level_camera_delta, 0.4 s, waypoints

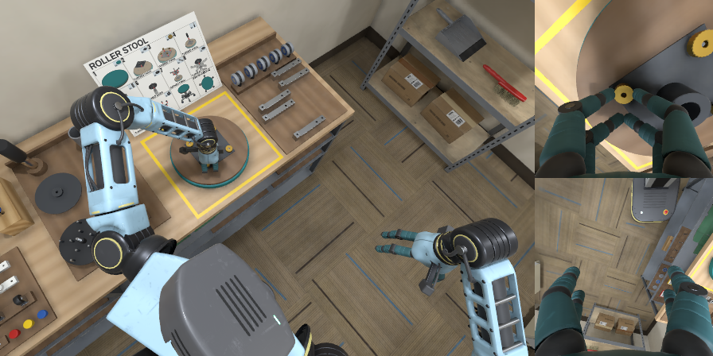R 385 673 72, 0 100 0, -86 0 51, 112, tips 19 -66 131, 19 66 131, -19 66 131, -19 -66 131. L -116 1012 433, 0 100 0, -8 0 100, 20, tips 19 18 130, 19 -18 131, -19 -7 127, -19 7 127. Base. Camera 1861, 8 93 35, 100 -9 0

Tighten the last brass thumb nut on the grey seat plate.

R500500500500500500500 L495499485500600500485t500491497i500515495m500503499r500498499 B500500500
